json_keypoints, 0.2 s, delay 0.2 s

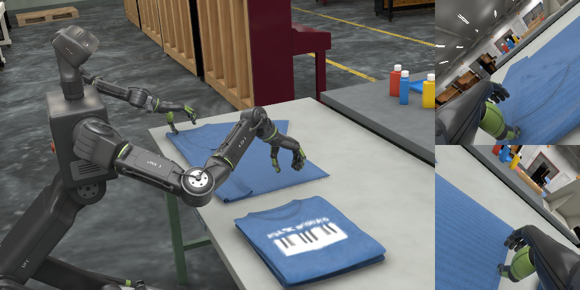R 617 -237 858, 1 1 -100, 100 0 1, 40, tips 15 19 124, 21 74 125, 4 75 125, -12 75 122, -28 77 109. L 441 340 846, 37 -4 -93, -92 8 -37, 65, tips 15 -5 124, 21 -85 125, 4 -85 125, -12 -86 121, -27 -82 109. Base. Camera -42 -1673 1611, 27 88 -39, 94 -33 -9
{"right": {"points": [616.1, -238.1, 978.4, 587.0, -237.2, 858.2, 647.2, -237.1, 858.7], "thumb": [15.2, 19.1, 124.3], "index": [20.9, 74.1, 125.3], "middle": [4.2, 74.5, 125.4], "ring": [-12.4, 75.2, 122.1], "little": [-27.7, 77.2, 109.0]}, "left": {"points": [396.7, 344.5, 957.3, 401.8, 343.7, 830.0, 480.6, 336.6, 861.8], "thumb": [14.9, -4.8, 124.3], "index": [20.9, -85.1, 125.3], "middle": [4.5, -85.0, 125.3], "ring": [-12.4, -86.0, 121.4], "little": [-27.2, -82.3, 109.0]}, "base": [0.0, 0.0, 0.000]}

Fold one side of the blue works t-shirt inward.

{"right": {"points": [613.1, -235.7, 977.2, 583.9, -235.1, 856.9, 644.0, -234.5, 857.4], "thumb": [15.7, 18.4, 124.1], "index": [20.9, 74.0, 125.2], "middle": [4.3, 74.8, 125.5], "ring": [-12.9, 75.9, 122.6], "little": [-27.6, 77.3, 109.0]}, "left": {"points": [426.3, 336.8, 971.7, 438.3, 336.3, 848.1, 497.3, 328.7, 870.2], "thumb": [14.9, -15.4, 124.1], "index": [20.8, -74.2, 125.5], "middle": [4.5, -74.3, 125.5], "ring": [-12.4, -75.2, 121.5], "little": [-27.2, -77.2, 109.0]}, "base": [0.1, -0.1, 0.000]}
